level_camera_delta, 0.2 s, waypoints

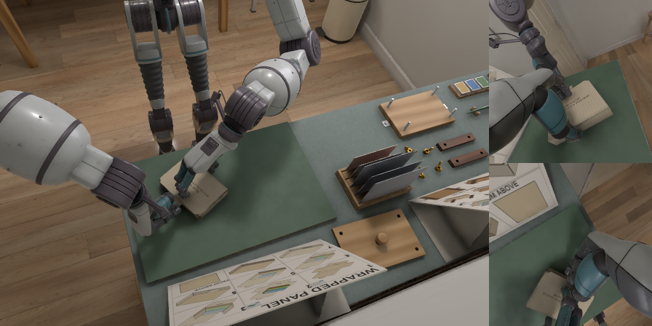R -112 878 361, 54 66 52, -45 75 -49, 0, tips 29 54 100, 26 60 154, 9 55 93. L -58 884 456, -10 99 -11, 68 15 71, 84, tips 22 -6 153, 30 -110 154, 6 -111 154. Base. Camera 940, 7 86 50, 100 -8 0

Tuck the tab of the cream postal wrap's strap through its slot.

R509515500496500503500t500500500i500501500m500500500 L500499500500500500503t500502500i500498500m500500502 B500500500
